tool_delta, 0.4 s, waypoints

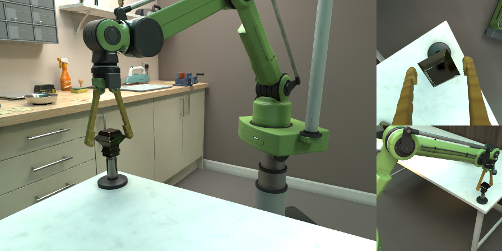R -204 203 679, 0 100 0, 74 0 67, 96. Camera 332, 0 24 97, 100 -1 0

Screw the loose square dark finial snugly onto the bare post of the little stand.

R500500501500500466453
